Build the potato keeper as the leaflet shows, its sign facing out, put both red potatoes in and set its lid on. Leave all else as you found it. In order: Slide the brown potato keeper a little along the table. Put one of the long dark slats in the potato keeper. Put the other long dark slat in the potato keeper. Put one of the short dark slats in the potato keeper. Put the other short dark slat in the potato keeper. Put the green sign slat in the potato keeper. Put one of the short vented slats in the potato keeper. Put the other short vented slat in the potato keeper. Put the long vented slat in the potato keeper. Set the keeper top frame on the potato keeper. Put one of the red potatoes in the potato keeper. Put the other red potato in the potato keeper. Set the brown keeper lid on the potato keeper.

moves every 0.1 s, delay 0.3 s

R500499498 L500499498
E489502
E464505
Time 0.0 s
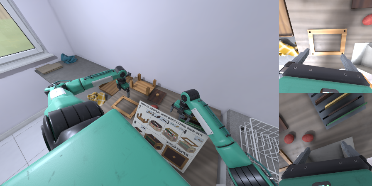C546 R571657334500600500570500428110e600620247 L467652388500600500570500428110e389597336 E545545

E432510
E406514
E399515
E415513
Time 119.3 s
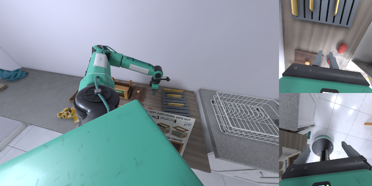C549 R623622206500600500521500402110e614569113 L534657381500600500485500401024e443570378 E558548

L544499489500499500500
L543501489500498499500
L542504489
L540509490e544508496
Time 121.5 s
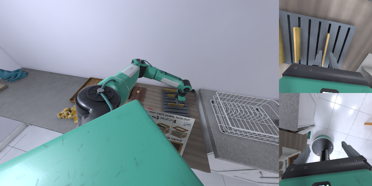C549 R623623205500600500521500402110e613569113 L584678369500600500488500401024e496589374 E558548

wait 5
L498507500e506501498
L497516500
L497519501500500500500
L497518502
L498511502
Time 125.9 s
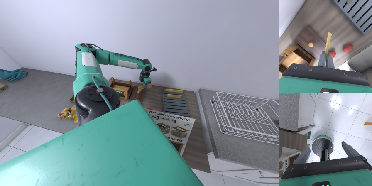C549 R623623206500600500521500402110e614569113 L507651395500600500542500409005e421564369 E558548

L456498517500488500500
L456498517500487500500e480493485
L455500516500487500500
L456500516500487500500
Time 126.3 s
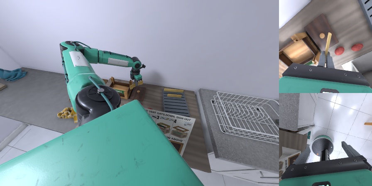C549 R623621206500600500521500402110e614569113 L488650402500600500559500419005e410559362 E558548

L456499516501487501500e485496487
L456498515501487501500
L455498515500487500500
L454498515500487500500
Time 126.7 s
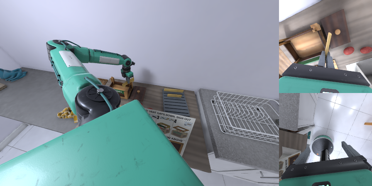C549 R623622206500600500521500402110e614569113 L469650410500600500573500432005e403556355 E558548

L454498516501487500500
L454498515501487500500
L455498515500488500500
L455498515500487501500e496502496
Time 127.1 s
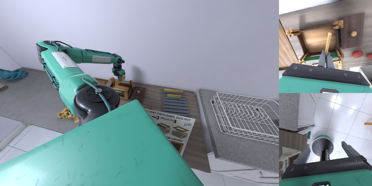C549 R623622206500600500521500402110e614569113 L450650417500600500585500448005e398555350 E558548

L457500514500487501500
L465503511501490500500
L475507508501493500500
L487510504
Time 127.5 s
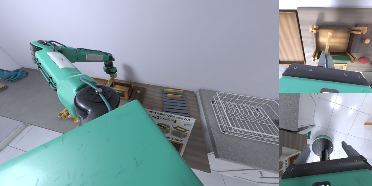C549 R623622206500600500521500402110e614569113 L431650424499600500594501466005e396555348 E558548

L495512501
L499508499
L499502498
hold
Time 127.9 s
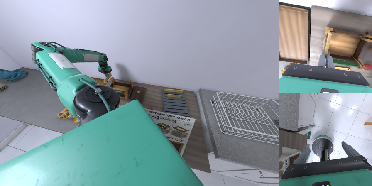C549 R623622206500600500521500402110e614569113 L422654428500600500596500474005e397556349 E558548

L499498498500499500500
hold
L500499499500500500500
hold
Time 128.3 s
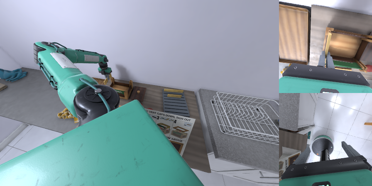C549 R623622206500600500521500402110e614569113 L421656428499600500596501474005e397556349 E558548

hold
hold
hold
hold
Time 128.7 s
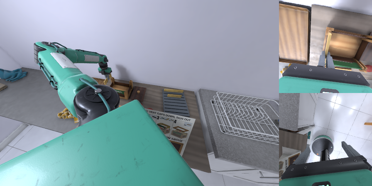C549 R623622206500600500521500402110e614569113 L421656428499600500597501474005e397556350 E558548

L501501496
L502504493500500499500
L501506494
L500506497
L500505499
L500503499
L500501499
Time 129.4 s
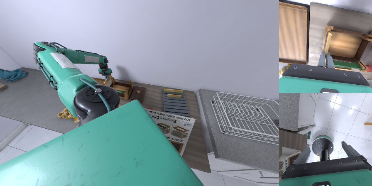C549 R623622206500600500521500402110e614569113 L422658426500600500597500474005e397556350 E558548

hold
hold
hold
hold
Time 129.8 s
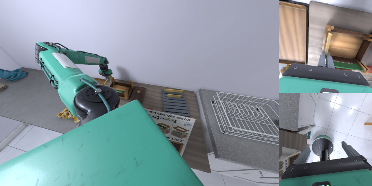C549 R623622206500600500521500402110e614569113 L422660426500600500597500474005e398556350 E558548

L500499498
L501499498
hold
hold
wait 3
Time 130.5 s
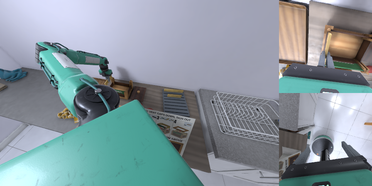C549 R623622206500600500521500402110e614569113 L422660426500600500597500474005e398556350 E558548

hold
hold
hold
L498499499
L497500499
L498500499
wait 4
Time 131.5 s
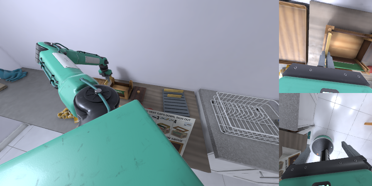C549 R623622206500600500521500402110e614569113 L422661426500600500597500474005e398557350 E558548

hold
hold
hold
L499499499
hold
L500499499
L500499499
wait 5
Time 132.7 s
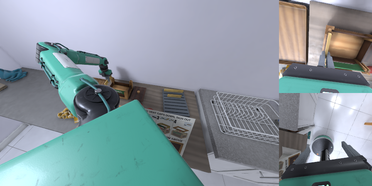C549 R623622206500600500521500402110e614569113 L422661426500600500597500474005e398557350 E558548

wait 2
L500500499
hold
L500501498
L500501498
L500502498
L499502499
L499502499
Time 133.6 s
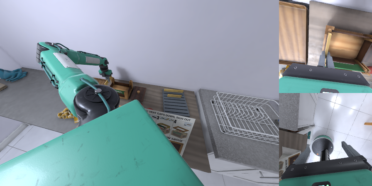C549 R623622206500600500521500402110e614569113 L422661426500600500597500474005e398557351 E558548

L499502499
hold
hold
hold
